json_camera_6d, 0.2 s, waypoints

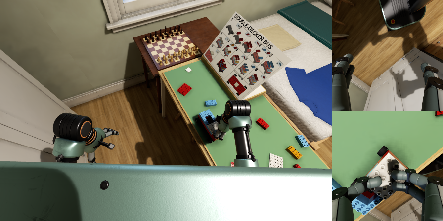R 265 101 771, 0 45 89, -34 84 -42, 15, tips 0 -18 128, 12 14 128, -12 14 128. L -253 154 620, 0 46 89, -38 82 -43, 126, tips 0 75 145, 12 -74 147, -12 -74 147. Base. Camera 817, 0 -46 -89
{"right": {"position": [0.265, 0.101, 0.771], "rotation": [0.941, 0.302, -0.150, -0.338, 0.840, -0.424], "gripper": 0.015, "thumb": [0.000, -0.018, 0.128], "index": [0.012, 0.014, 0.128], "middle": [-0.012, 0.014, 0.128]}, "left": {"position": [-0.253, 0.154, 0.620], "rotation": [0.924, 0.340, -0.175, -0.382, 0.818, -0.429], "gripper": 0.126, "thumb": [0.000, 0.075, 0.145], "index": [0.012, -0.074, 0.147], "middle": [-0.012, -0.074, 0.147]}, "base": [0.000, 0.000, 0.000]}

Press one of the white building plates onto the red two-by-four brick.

{"right": {"position": [0.267, 0.112, 0.781], "rotation": [0.941, 0.301, -0.156, -0.339, 0.834, -0.435], "gripper": 0.000, "thumb": [0.000, -0.012, 0.127], "index": [0.012, 0.011, 0.129], "middle": [-0.012, 0.011, 0.129]}, "left": {"position": [-0.251, 0.152, 0.621], "rotation": [0.924, 0.340, -0.175, -0.382, 0.817, -0.431], "gripper": 0.126, "thumb": [0.000, 0.075, 0.145], "index": [0.012, -0.074, 0.147], "middle": [-0.012, -0.074, 0.147]}, "base": [0.000, 0.000, 0.000]}
